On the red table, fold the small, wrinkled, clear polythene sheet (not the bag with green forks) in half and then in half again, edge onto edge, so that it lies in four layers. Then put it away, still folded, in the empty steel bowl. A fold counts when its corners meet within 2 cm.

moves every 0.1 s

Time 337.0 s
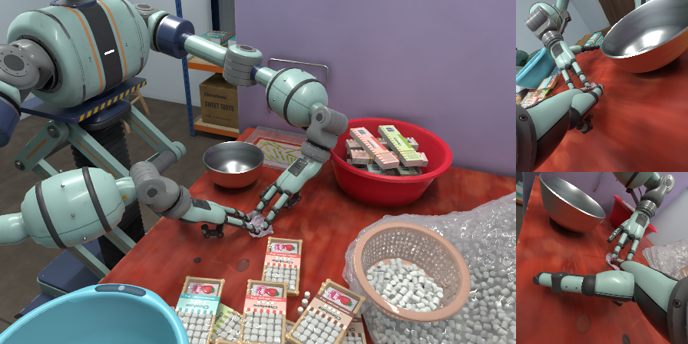C534 R474649404499600498591501542071t609506579i527645595m505540564r482646596e376604362 L521646429514599501585487551000t555397575i526354594m505459564r482355597e488583502

hold
hold
L496500504
L496499504
L496498504
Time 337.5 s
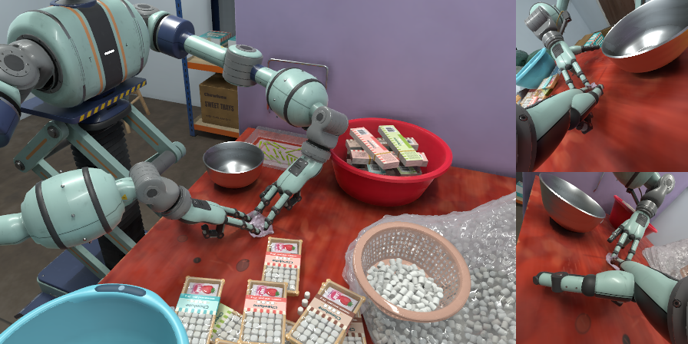C534 R474649404499600498591501542071t609506579i527645595m505540564r482646596e376604362 L522646429515599501585487551000t555397575i527354594m505459564r482355597e488583502

L497497505
L498497506
L499497507
L500497508
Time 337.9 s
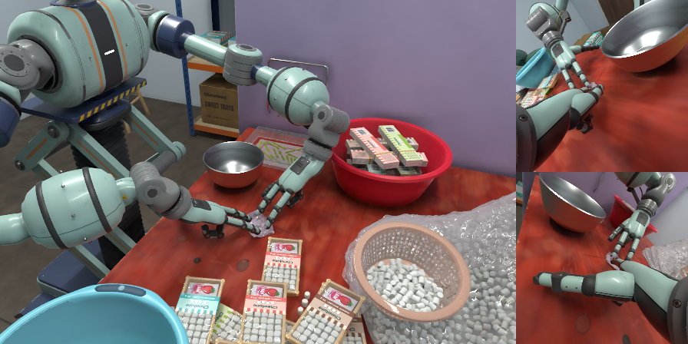C534 R474649404499600498591501542071t609506579i527645595m505540564r482646596e376604362 L523645430515599501585486550000t555397575i527355596m505459564r482355597e488582502

L500497509500500500500
L497497508
hold
hold
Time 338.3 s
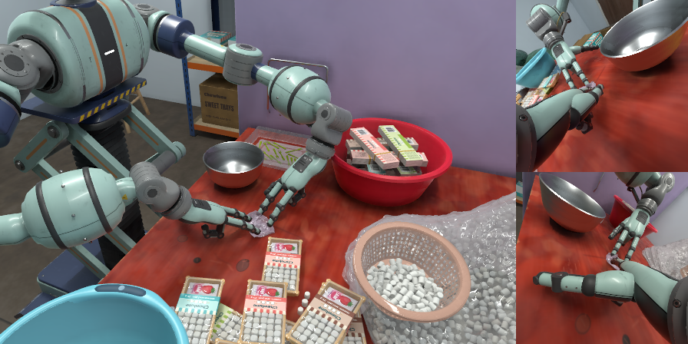C534 R474649404499600498591502542071t609506579i527645595m505540564r482646596e376604362 L524645431515599501585486550000t555397575i527356597m505459564r482355597e488582502

hold
L497494505502500496500
L500491507503499493500
L501487508504499491500
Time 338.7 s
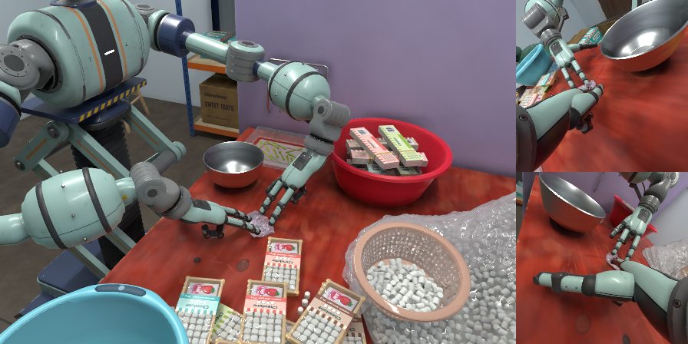C534 R474649404499600498591501542071t609506579i527645594m505540564r482646596e376604362 L526643432521598504584479550000t555397575i527356597m505459564r482355597e489581504

L503485508504499491500
L503481506504499492500
L504481507505499492500
R499499501500500500500 L496502502499500501500
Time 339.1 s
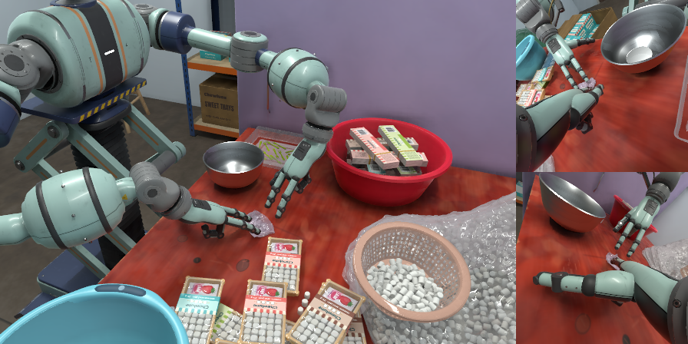C534 R474649404499600498591502542071t609506579i527645594m505540564r482646596e376604362 L529636434532594510580467550000t555397575i527356597m505459564r482355597e492576507

hold
hold
R499500500
hold
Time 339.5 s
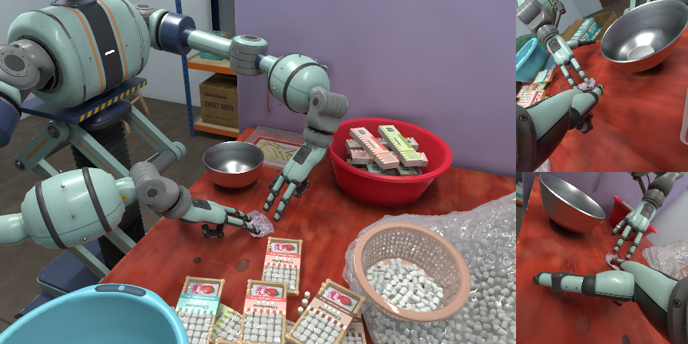C534 R474649404500600498591501542071t609506579i527644596m505540564r482645597e376604362 L528639433528596508582472550000t555397575i527356597m505459564r482355597e491578507

hold
L502483506504500493500
L506469509508500488500
L504474507506500491500
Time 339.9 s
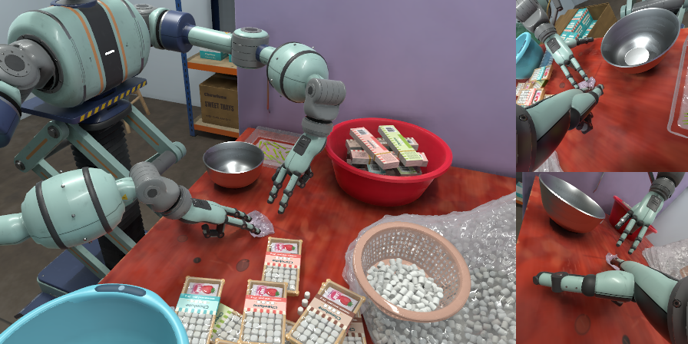C534 R474649404500600498591501542071t609506579i527644595m505540564r482645597e376604362 L530631435538591514578460548000t555397575i527356597m505459564r482355597e492573508

hold
L498499503
hold
hold
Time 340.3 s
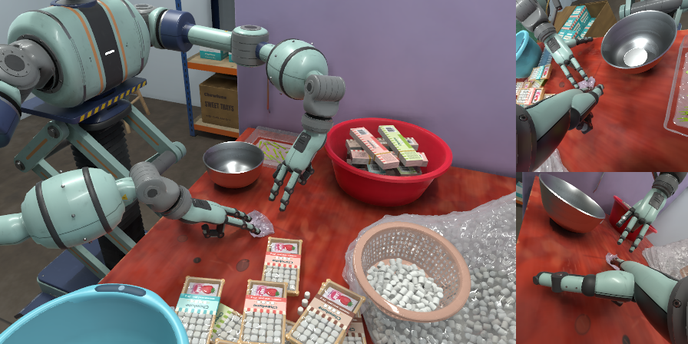C534 R474649404500600498591501542071t609506579i527645595m505540564r482645597e376604362 L531630435539591515578459548000t555397575i527356597m505459564r482355597e492572508

R498498500 L497499502
R499496500
R499495500
R499495501
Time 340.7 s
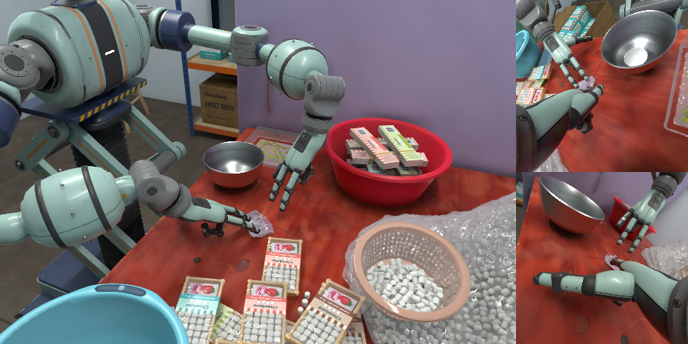C534 R474648404499600498591502542070t609506579i527644597m505540564r482645597e376603362 L531630435539591515578459548000t555397575i527356597m505459564r482355597e492572507

R499494500
R499494500
R498494500
R498494500
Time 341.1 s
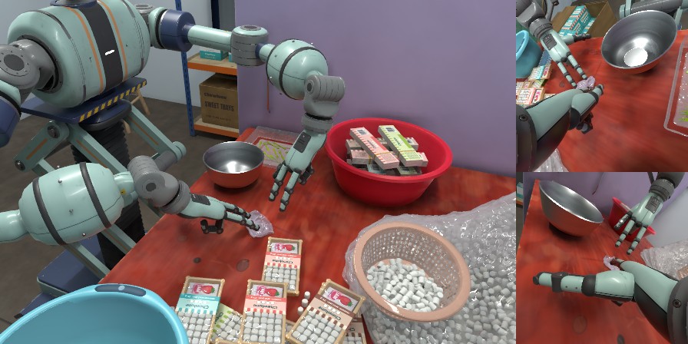C534 R474645404499600498591502542070t609506579i527644597m505540564r482645597e376602361 L531630435539591515578459548000t555397575i527356597m505459564r482355597e492572507

R497493499
R496492498
R496491497
R496491497
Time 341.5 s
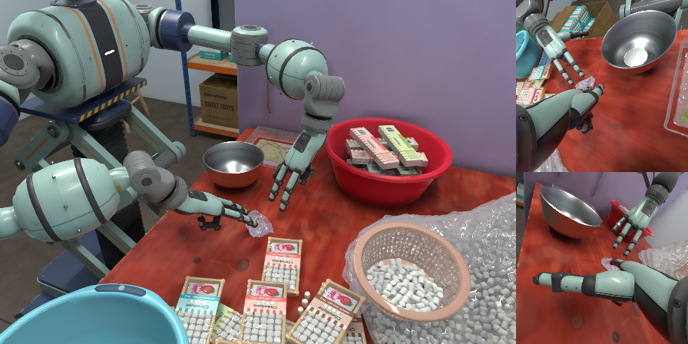C534 R473642402499600498591502542070t609506579i527644597m505540564r482645597e375601361 L531630435539591515578459548000t555397575i527356597m505459564r482355597e492572507

R497492497
R498492496
R503493491
R508495486
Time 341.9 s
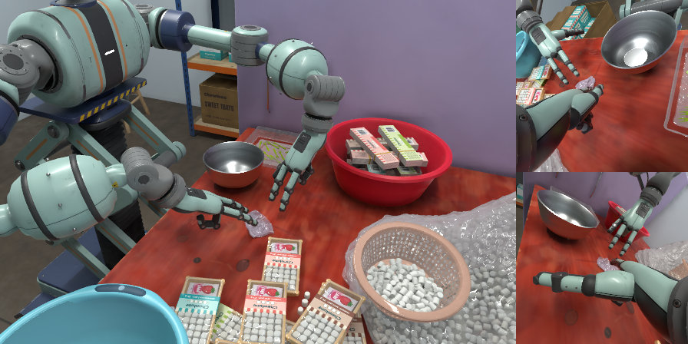C534 R474639399499600498591502542070t609506579i527644597m505540564r482645597e375599360 L531630435539591515578459548000t555397575i527356597m505459564r482355597e492572507

R511496484
R511496483
R511496483
R511496483
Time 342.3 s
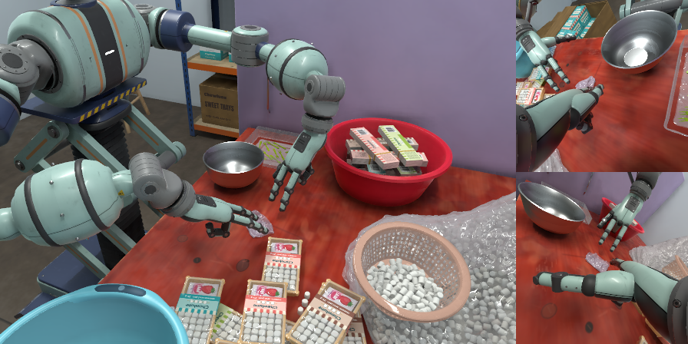C534 R478638393499600498591502542070t609506579i527644597m505540564r482645597e378599360 L531630435539591515578459548000t555397575i527356597m505459564r482355597e492572508

R506497490
R502498497
hold
hold
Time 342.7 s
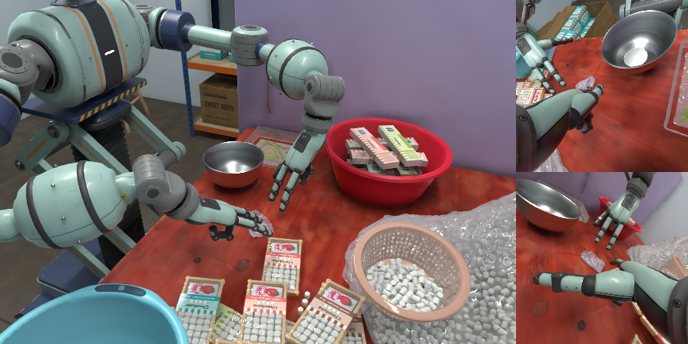C534 R480638390499600498591502542070t609506579i527644597m505540564r482645597e379599360 L531630435539591515578459548000t555397575i527356597m505459564r482355597e492572508

R498489501 L504487506502500496500
R499479501 L510475509505500492500
R502478503500503499500 L513469511506499490500
R505484506500507500500 L512470511505499490500
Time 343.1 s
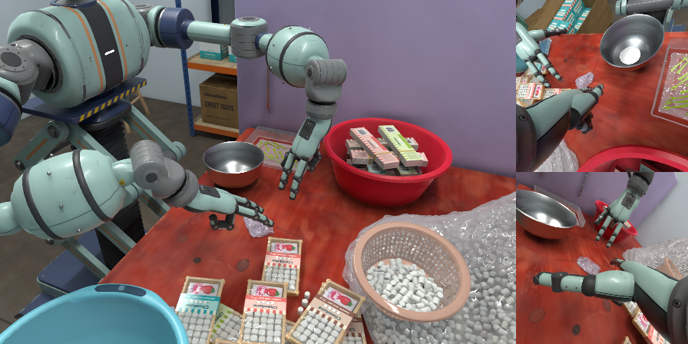C534 R481631391500600498592501539070t609506579i527643597m505540564r482645597e380597360 L536620438548585521572448545000t555397575i527356597m505459564r482355597e492567507

R509490509501512500500 L513470511505500490500e492484486
R513495511500515499500 L513471512506500490500e491484484
R514498512500517499500 L512470511506500490500e489486484
R514499512500517499500 L511471511505500490500
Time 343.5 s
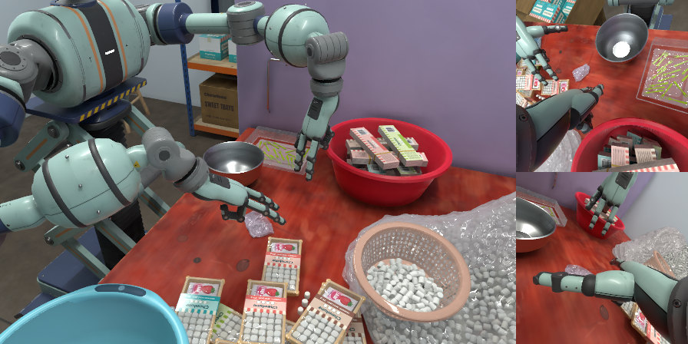C534 R486629395499600499598501521070t609506579i527643597m505540564r482645597e386599361 L543609442559576527565436541000t555397575i527356597m505459564r482355597e491557507

R515499513500517499500 L512471512505499490500
R515499513500517499500 L512473512505499491500
R515499513501517500500 L506483507504499495500
R515499513501517500500 L500494504502500498500
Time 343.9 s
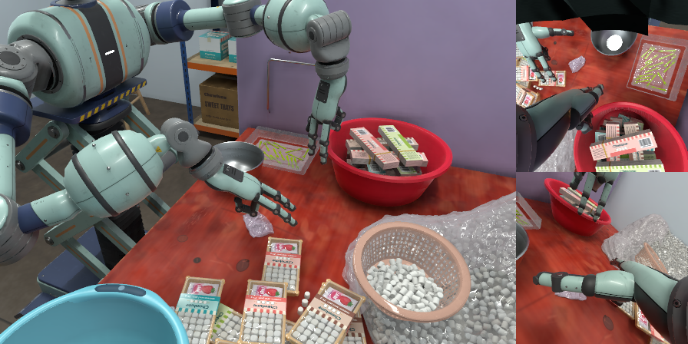C534 R494629401499600500600501492070t609506579i527643597m505540564r482645597e396602365 L549598445567567533556426537000t555397575i527356597m505459564r482355597e489552505

R515499513500517499500
R515499514500517499500
R515499514500518499500
R513499512500516500500
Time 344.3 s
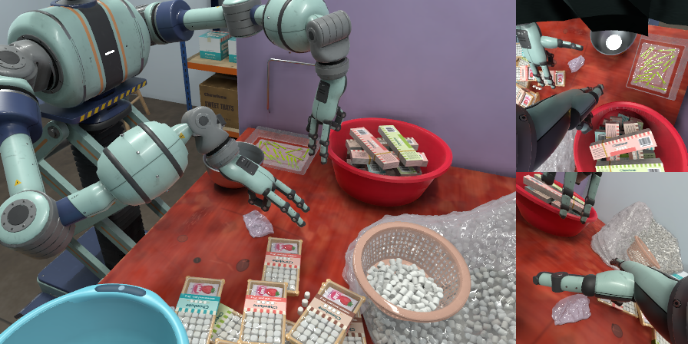C534 R501629406500600500594500466070t609506579i527643597m505540564r482645597e407606372 L549598445567567532556426536000t555397575i527356597m505459564r482355597e489552505

R508499508500510500500
hold
hold
hold
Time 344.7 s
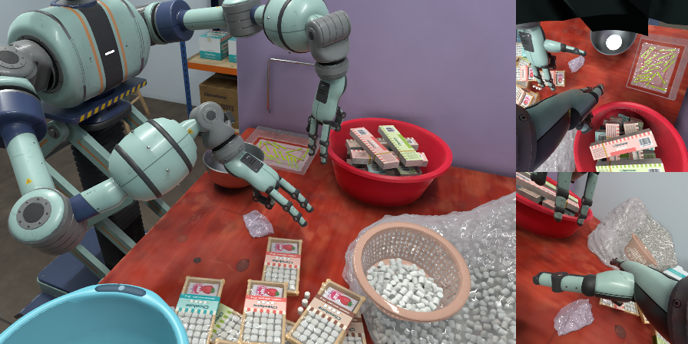C534 R502629407500600500592500461070t609506579i527643597m505540564r482645597e412606374 L549598445567567532556426536000t555397575i527356597m505459564r482355597e489552505

hold
Rt494505507i499494507m501498506r501493507
Rt487510515i498495506r503487512
Rt487511514i497495506m500498505r503487512
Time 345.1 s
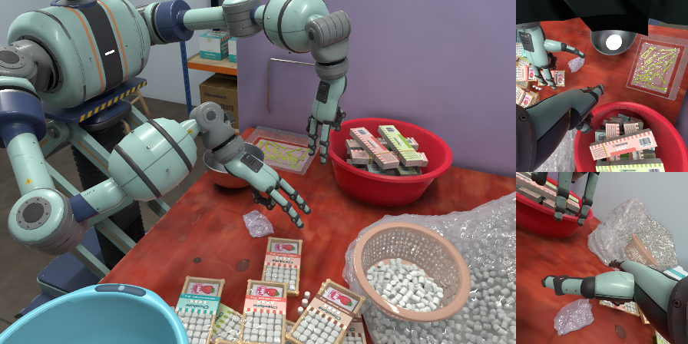C534 R502629407500600500592500461060t600513590i525639602m506538569r484635606e412606374 L549598445567567532556426536000t555397575i527356597m505459564r482355597e489552505

Rt488510510i497487510m500498504r502486510
Rt491506507i498487511m500497504r499485509
Rt493503505i499486510r496484508
Rt495500504i499485508r495484507
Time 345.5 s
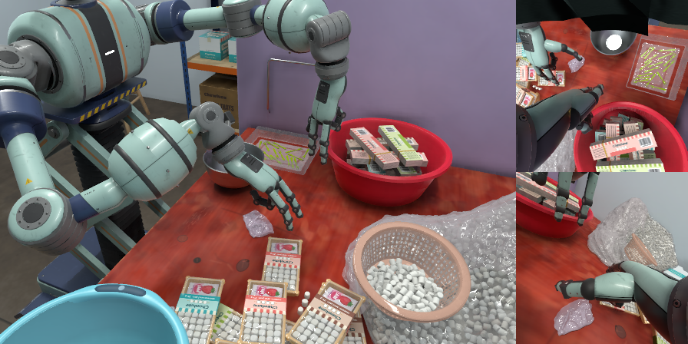C534 R502629407500600500592500461044t589521598i523625614m506535574r484619617e412606374 L549598445567567532556426536000t555397575i527356597m505459564r482355597e489552505

Ri499485508r497483506
Rt498499502i500484506r500483505
Rt498499502i500484505r502483503
Rt495499503i499484504r502483502
